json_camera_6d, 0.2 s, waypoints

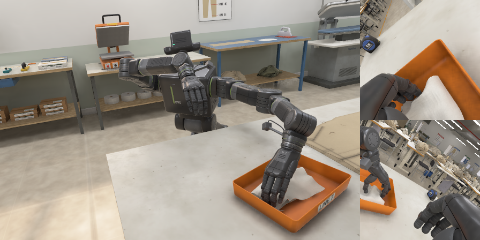R 79 -35 973, 19 98 5, 15 2 -99, 36, tips 15 21 124, 21 72 126, 4 73 125, -13 74 121, -28 75 109. L 291 219 811, 10 94 33, 76 -29 59, 57, tips 15 -27 124, 21 -98 126, 4 -101 126, -13 -102 122, -27 -93 107. Camera 1407, -6 -92 -39
{"right": {"position": [0.079, -0.035, 0.973], "rotation": [0.970, -0.199, 0.139, 0.146, 0.021, -0.989], "gripper": 0.036, "thumb": [0.015, 0.021, 0.124], "index": [0.021, 0.072, 0.126], "middle": [0.004, 0.073, 0.125], "ring": [-0.013, 0.074, 0.121], "little": [-0.028, 0.075, 0.109]}, "left": {"position": [0.291, 0.219, 0.811], "rotation": [-0.647, -0.187, 0.740, 0.756, -0.288, 0.588], "gripper": 0.057, "thumb": [0.015, -0.027, 0.124], "index": [0.021, -0.098, 0.126], "middle": [0.004, -0.101, 0.126], "ring": [-0.013, -0.102, 0.122], "little": [-0.027, -0.093, 0.107]}}

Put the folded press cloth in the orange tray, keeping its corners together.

{"right": {"position": [0.079, -0.035, 0.973], "rotation": [0.970, -0.199, 0.139, 0.146, 0.022, -0.989], "gripper": 0.037, "thumb": [0.015, 0.021, 0.124], "index": [0.021, 0.073, 0.125], "middle": [0.004, 0.073, 0.125], "ring": [-0.013, 0.074, 0.121], "little": [-0.028, 0.075, 0.109]}, "left": {"position": [0.289, 0.216, 0.807], "rotation": [-0.649, -0.174, 0.740, 0.754, -0.279, 0.595], "gripper": 0.059, "thumb": [0.015, -0.026, 0.124], "index": [0.021, -0.100, 0.125], "middle": [0.004, -0.101, 0.126], "ring": [-0.013, -0.102, 0.122], "little": [-0.027, -0.097, 0.106]}}
